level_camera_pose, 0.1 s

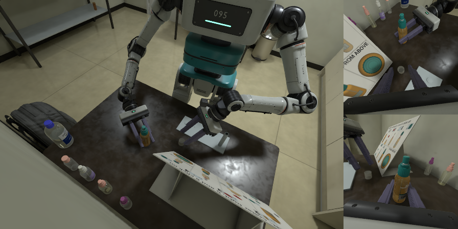R -70 659 343, 48 31 -82, -87 0 -50, 41. L 99 632 365, -56 82 -11, -20 0 98, 52. Base. Camera 695, 5 79 61, 100 -6 0
R483665336548531418413500450041 L525658341444582489480500598052 B500500500

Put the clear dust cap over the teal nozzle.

R483665336548531418413500450035 L524660341
